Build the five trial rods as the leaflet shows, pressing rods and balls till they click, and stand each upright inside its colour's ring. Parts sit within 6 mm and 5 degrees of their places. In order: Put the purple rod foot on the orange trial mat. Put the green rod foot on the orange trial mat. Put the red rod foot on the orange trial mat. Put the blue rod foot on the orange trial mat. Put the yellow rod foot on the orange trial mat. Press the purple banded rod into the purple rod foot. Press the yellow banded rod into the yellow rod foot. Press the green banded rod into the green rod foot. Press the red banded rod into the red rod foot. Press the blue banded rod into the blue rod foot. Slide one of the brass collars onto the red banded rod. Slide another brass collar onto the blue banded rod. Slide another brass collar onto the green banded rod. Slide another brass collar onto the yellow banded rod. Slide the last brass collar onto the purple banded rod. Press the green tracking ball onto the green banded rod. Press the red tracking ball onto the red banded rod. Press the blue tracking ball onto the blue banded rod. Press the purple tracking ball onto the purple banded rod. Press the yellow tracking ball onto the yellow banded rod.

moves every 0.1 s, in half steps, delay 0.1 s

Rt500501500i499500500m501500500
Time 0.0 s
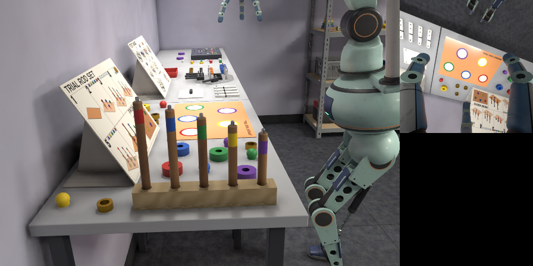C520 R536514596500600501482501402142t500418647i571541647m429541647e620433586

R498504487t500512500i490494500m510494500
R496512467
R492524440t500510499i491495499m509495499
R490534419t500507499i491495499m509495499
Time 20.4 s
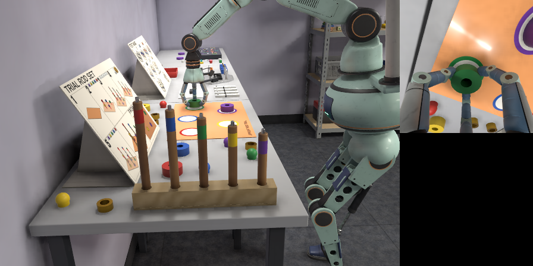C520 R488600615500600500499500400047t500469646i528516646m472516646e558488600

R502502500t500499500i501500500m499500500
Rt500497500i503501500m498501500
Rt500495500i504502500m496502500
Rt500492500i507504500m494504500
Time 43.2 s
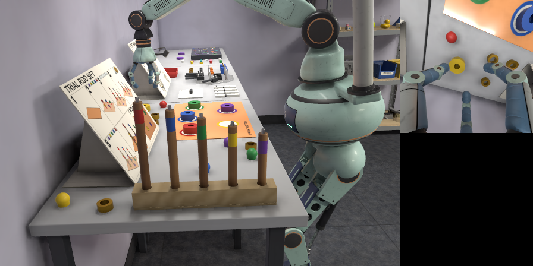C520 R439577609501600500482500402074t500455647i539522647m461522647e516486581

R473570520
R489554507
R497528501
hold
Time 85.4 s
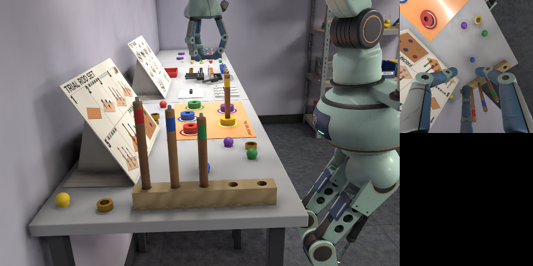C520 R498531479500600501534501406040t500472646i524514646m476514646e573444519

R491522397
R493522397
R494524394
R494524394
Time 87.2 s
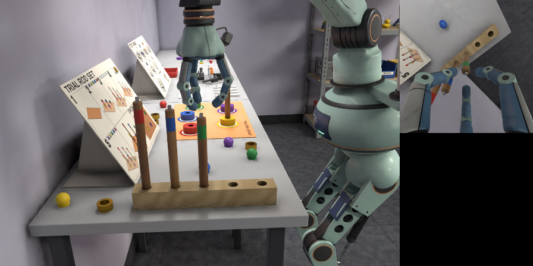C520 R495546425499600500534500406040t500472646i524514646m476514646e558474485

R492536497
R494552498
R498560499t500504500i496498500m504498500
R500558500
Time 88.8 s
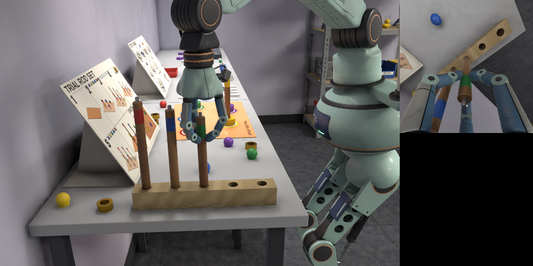C520 R494565425499600500534500406014t500484644i512507644m488507644e556480483

hold
R500478500
R500456500
R500442500
R501442503
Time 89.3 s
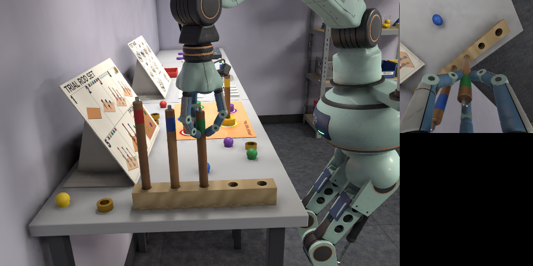C520 R494562425499600500534500406013t500484644i512507644m488507644e556479483

R501460520
R501478543
R501484573
R504484595
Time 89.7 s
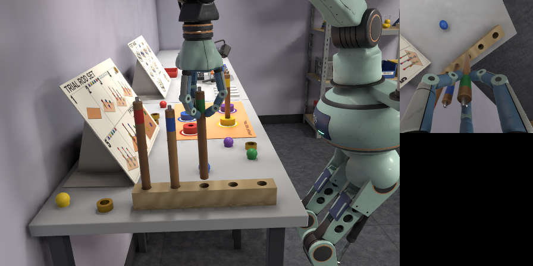C520 R494552430499600500534500406013t500484644i512507644m488507644e558473487

R505484604
R502484610
R501486609
R499486608
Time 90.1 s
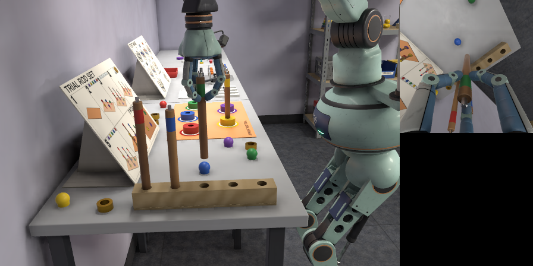C520 R495549451499600499534500406013t500484644i512507644m488507644e562459501

R498488606
R497488607
R498488606
R497488607
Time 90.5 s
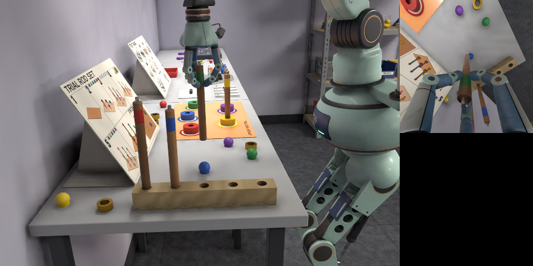C520 R495546475499600499534500406013t500484644i512507644m488507644e566450513

R494490609
R493490606
R492492608
R492494608
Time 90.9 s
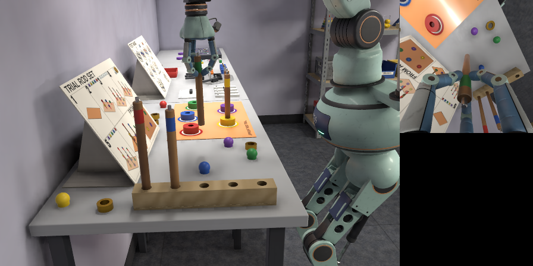C520 R494544499499600499534500406013t500484644i512507644m488507644e570445524

R492496608
R491496607
R491500607
R491502607
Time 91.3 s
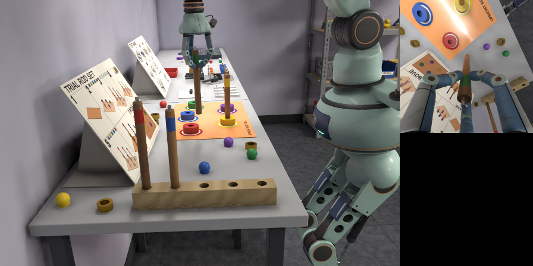C520 R492543522500600500534500406013t500484644i512507644m488507644e571444532

R491502607
R491504607
R491506605
R493508606
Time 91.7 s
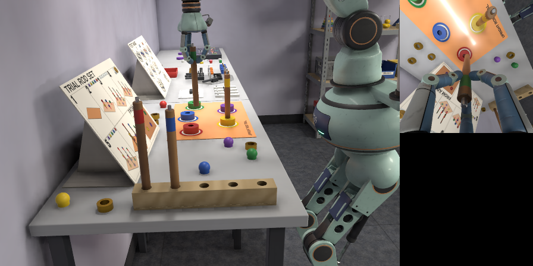C520 R490543546500600500534500406013t500484644i512507644m488507644e569445539

R492508608
R492510608
R494512609t500522487i475485482m525484481
R497514607
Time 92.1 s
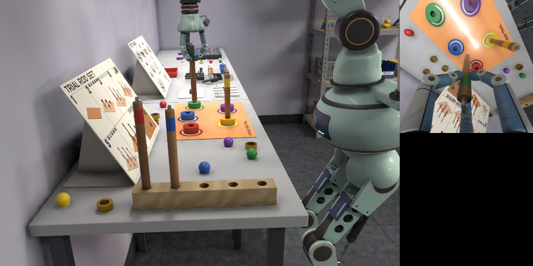C520 R489545569500600500534500406013t500484644i512507644m488507644e565448548

R498514606
R497514607
R496516609
R498516604
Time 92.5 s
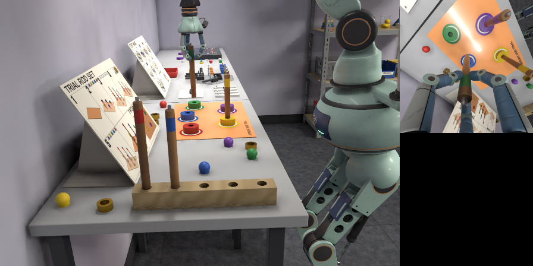C520 R488548593500600500534500406013t500484644i512507644m488507644e561454559

R500518594
R500518575
R501522543
R501524515
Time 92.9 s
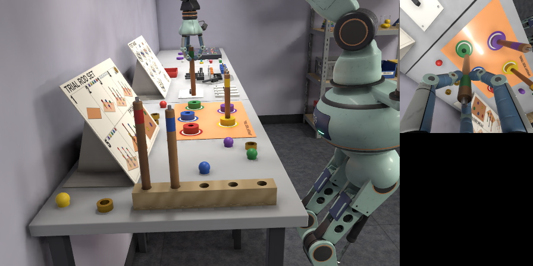C520 R488552613500600500534500406013t500484644i512507644m488507644e557462569

R501518503
R500506500
hold
R500498500499500502500
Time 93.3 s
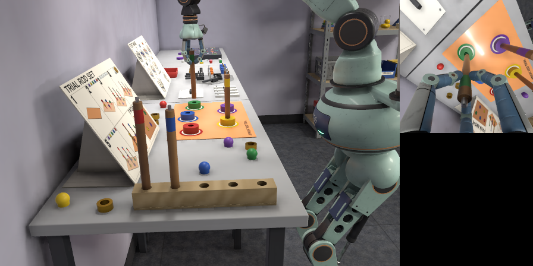C520 R488556615500600500534500406013t500484644i512507644m488507644e556463570

hold
hold
hold
R499512504
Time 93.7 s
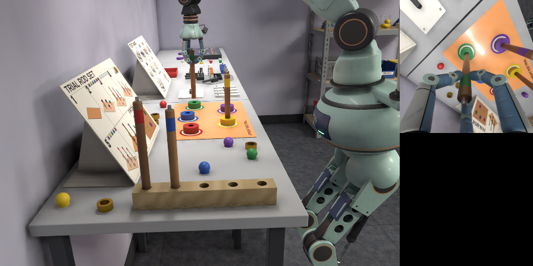C520 R488556615499600500534500406013t500484644i512507644m488507644e557463570

R498524506
R501526504
R502522501
R500518500
